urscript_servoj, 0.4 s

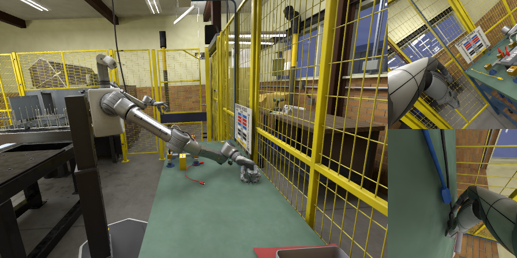R joints 43 43 -60 49 7 -81 51, 664 -635 856, -45 -68 -57, 82 -58 4, 13, tips 16 30 122, 18 70 124, 7 47 80, -11 43 71. L joints 41 104 -72 104 21 29 62, 578 474 1112, 37 -31 -88, -67 56 -48, 13, tips 16 -30 122, 18 -71 123, 7 -47 81, -11 -44 72. Torso joints 793. Base. Camera -1 -1358 1369, 42 88 -22, 90 -44 -4
servoj([0.7501, 0.7527, -1.0478, 0.8539, 0.1273, -1.4113, 0.8839]) # right
rq_move(224) # right
set_thumb([0.016, 0.030, 0.122]) # right
set_index([0.018, 0.070, 0.124]) # right
set_middle([0.007, 0.047, 0.080]) # right
set_ring([-0.011, 0.043, 0.071]) # right
servoj([0.7119, 1.8230, -1.2650, 1.8111, 0.3608, 0.5079, 1.0896]) # left
rq_move(223) # left
set_thumb([0.016, -0.030, 0.122]) # left
set_index([0.018, -0.071, 0.123]) # left
set_middle([0.007, -0.047, 0.081]) # left
set_ring([-0.011, -0.044, 0.072]) # left
set_torso([0.793])
set_base([0.000, 0.000, 0.0000])

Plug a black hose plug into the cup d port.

servoj([0.7491, 0.7476, -1.0511, 0.8443, 0.1278, -1.4026, 0.8885]) # right
rq_move(255) # right
set_thumb([0.017, 0.035, 0.122]) # right
set_index([0.019, 0.063, 0.124]) # right
set_ring([-0.011, 0.043, 0.072]) # right
servoj([0.7150, 1.8221, -1.2651, 1.8107, 0.3555, 0.5060, 1.0960]) # left
rq_move(224) # left
set_index([0.018, -0.071, 0.124]) # left
set_ring([-0.011, -0.043, 0.071]) # left
set_base([0.000, 0.000, 0.0001])
